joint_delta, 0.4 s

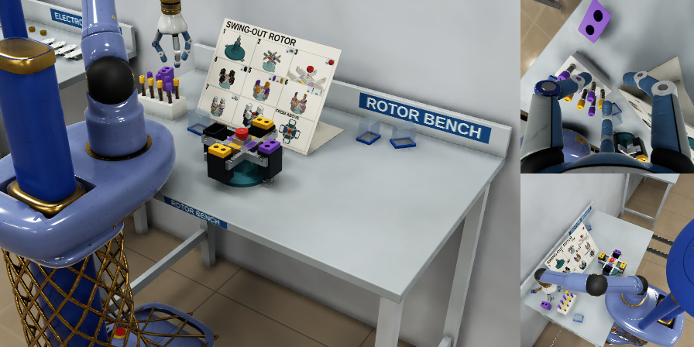R joints -54 44 -44 88 33 62 71, 526 224 147, 0 0 -100, 36 -93 0, 53, tips 0 -35 147, 30 17 147, -30 17 146. Torso joints 593. Base. Camera -905 -1103 943, 69 49 -53, 57 -82 -1

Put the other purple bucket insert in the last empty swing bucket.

R531589549318501562422499t500500500i500501500m500500500 B500500500
